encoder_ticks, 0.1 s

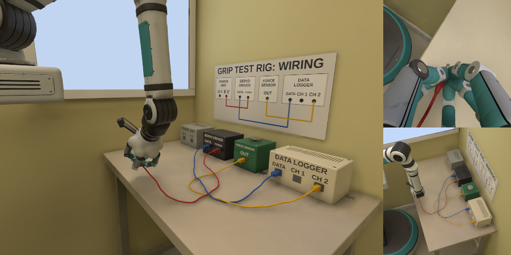R joints 34 51 125 -126 -44 113, 368 -38 66, 2 67 -75, 94 -27 -21, 4, tips 0 -7 142, 8 -1 143, 2 8 142, -7 14 142, -12 -10 142. Torso joints 794. Camera 100 -670 315, 61 77 -20, 79 -62 1
2436,2624,3474,615,1547,3338,4,0,-7,142,8,-1,143,2,8,142,-7,14,142,-12,-10,142,794

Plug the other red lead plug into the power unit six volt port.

2437,2613,3506,745,1548,3328,6,0,9,130,-18,6,121,-11,-14,122,4,-6,126,7,4,126,794
